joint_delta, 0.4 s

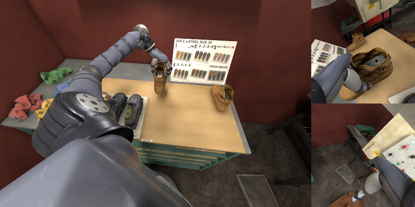R joints 69 91 -44 127 73 -91 57, 423 -421 364, 0 0 -100, 91 -42 0, 96, tips 15 -12 123, 21 106 124, 4 106 125, -13 107 122, -28 104 102. L joints 35 62 -17 83 98 -89 -41, 499 406 210, -16 -13 -98, -61 79 0, 63, tips 16 -11 125, 20 -88 126, 4 -89 126, -12 -87 122, -27 -85 109. Torso joints 798. Base. Head 45 53. Camera 104 52 641, 42 42 -80, 70 -71 0

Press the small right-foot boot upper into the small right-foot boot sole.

R498503498501500505500500t500500500 L299661650591648530487485t500465492i501518499m500515498r501506500l500500500 T501 B500500500
